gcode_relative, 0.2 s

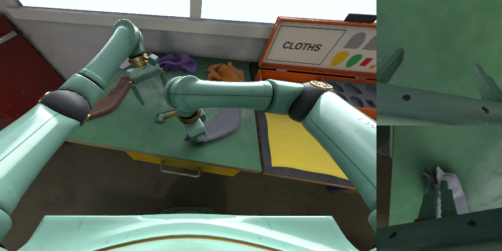R 412 -18 850, 6 -14 -99, 92 39 0, 7. L 578 138 877, -33 -26 -91, -64 77 1, 109. Base. Head 0 57. Camera 169 0 1281, 54 0 -84, 0 -100 0

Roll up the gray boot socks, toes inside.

T1 G91 G1 X2.7 Y-4.6 Z4.4 A6.0 B2.7 C0.1 S7.8
